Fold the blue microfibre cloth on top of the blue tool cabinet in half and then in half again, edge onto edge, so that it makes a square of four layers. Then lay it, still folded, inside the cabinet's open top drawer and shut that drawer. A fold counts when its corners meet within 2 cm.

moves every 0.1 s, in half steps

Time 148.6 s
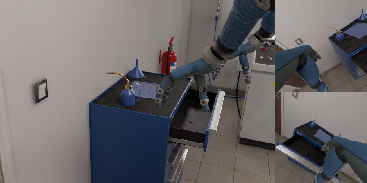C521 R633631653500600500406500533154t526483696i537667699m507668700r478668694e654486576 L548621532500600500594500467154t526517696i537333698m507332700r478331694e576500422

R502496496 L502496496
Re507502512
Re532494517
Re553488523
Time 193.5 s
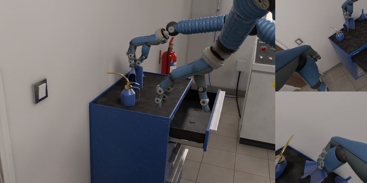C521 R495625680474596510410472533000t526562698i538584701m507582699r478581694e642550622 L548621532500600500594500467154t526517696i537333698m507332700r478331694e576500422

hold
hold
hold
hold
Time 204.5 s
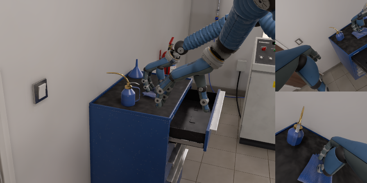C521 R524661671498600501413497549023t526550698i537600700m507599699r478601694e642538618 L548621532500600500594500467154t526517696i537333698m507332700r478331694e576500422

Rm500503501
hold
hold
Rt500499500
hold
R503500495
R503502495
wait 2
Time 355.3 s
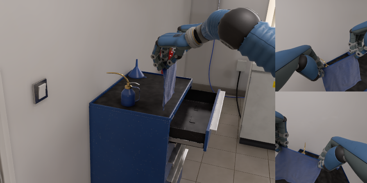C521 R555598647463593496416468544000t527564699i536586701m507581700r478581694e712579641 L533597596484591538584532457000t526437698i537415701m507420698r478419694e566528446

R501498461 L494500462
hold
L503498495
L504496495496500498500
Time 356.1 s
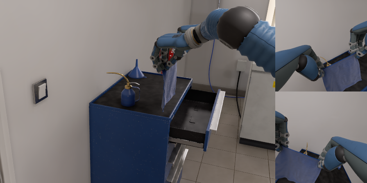C521 R554598644464593495415469543000t527564699i536586701m507581700r478581694e711579641 L532598593486592536585530456000t526437698i537415701m507420698r478419694e564527443

hold
hold
R504496497
hold
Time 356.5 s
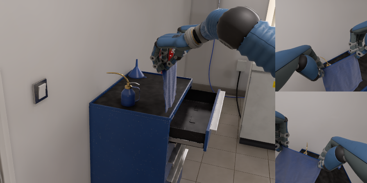C521 R554598644464593495415469543000t527564699i536586701m507581700r478581694e711579641 L532598593486592536585530456000t526437698i537415701m507420698r478419694e564527443

hold
hold
hold
hold
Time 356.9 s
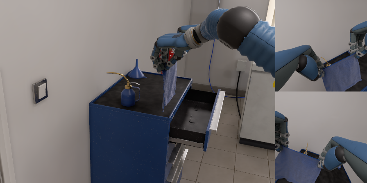C521 R554598644464593495415469544000t527564699i536586701m507581700r478581694e712579641 L532598593486592536585530456000t526437698i537415701m507420698r478419694e565527443

hold
hold
hold
hold
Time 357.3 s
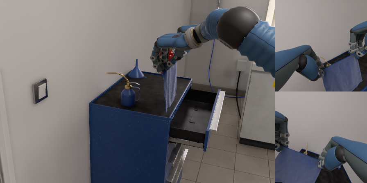C521 R554598644464593495415469544000t527564699i536586701m507581700r478581694e711579641 L532598593486592536585530456000t526437698i537415701m507420698r478419694e564527443

hold
hold
hold
hold
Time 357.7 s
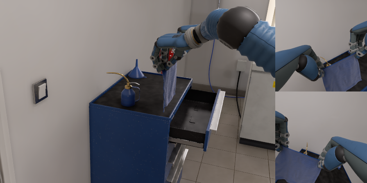C521 R554598644464593495415469544000t527564699i536586701m507581700r478581694e711579641 L532598593486592536585530456000t526437698i537415701m507420698r478419694e564527443

hold
hold
hold
hold
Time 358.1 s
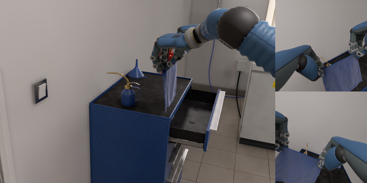C521 R554598644464593495415469543000t527564699i536586701m507581700r478581694e711579641 L532598593486592536585530456000t526437698i537415701m507420698r478419694e564527443

hold
hold
hold
hold
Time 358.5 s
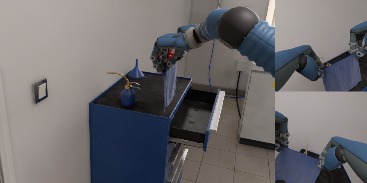C521 R554598644464593495415469543000t527564699i536586701m507581700r478581694e711579641 L532598593486592536585530456000t526437698i537415701m507420698r478419694e564527443

hold
hold
hold
hold
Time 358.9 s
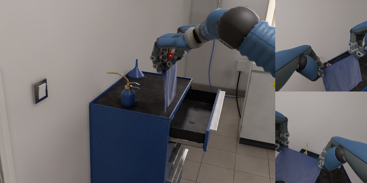C521 R554598644464593495415469543000t527564699i536586701m507581700r478581694e711579641 L532598593486592536585530456000t526437698i537415701m507420698r478419694e564527443

hold
hold
hold
hold
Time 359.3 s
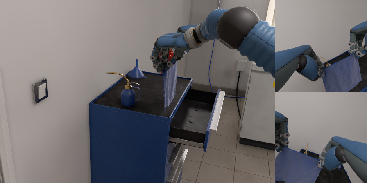C521 R554598644464593495415469543000t527564699i536586701m507581700r478581694e711579641 L532598593486592536585530456000t526437698i537415701m507420698r478419694e564527443

hold
R499514497 L495516497
R494534499 L489534499
R483552503e482520500 L476552504
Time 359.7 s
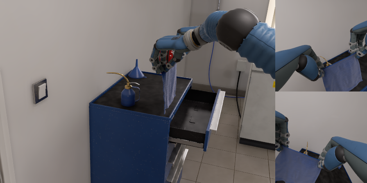C521 R554602644464593495415469543000t527564699i536586701m507581700r478581694e712579641 L531602594486592536585530456000t526437698i537415701m507420698r478419694e564528443

R469558510 L465556508
R458554514 L456554510
R451550515 L455552512
R451548515 L453546511
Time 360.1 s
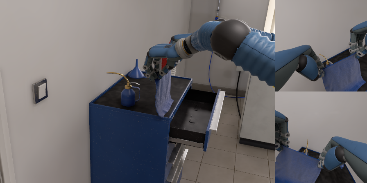C521 R546612647464593495415470543000t527564699i536586701m507581700r478581694e707582641 L523612597486592536585530456000t526437698i537415701m507420698r478419694e562536446

R454550514 L457550511
R457552515e452528500 L459552512
R459552516e454530499 L463554514e494566532
R464556516e457530498 L462556511
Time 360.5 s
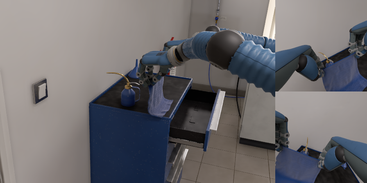C521 R538622651465593494415470543000t527564699i536586701m507581700r478581694e700586642 L516622600487593536585529456000t526437698i537415701m507420698r478419694e561543450

R465558513e460530497 L467558509
R473552510 L473556505
R480544506 L480546504
R490526502 L487526500
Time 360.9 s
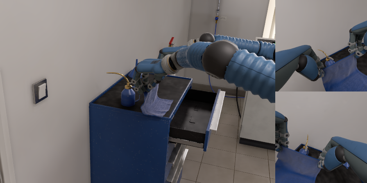C521 R533632653464593495415470543000t527564699i536586701m507581700r478581694e696590641 L511631602486592536585530456000t526437698i537415701m507420698r478419694e560551453

hold
hold
hold
hold
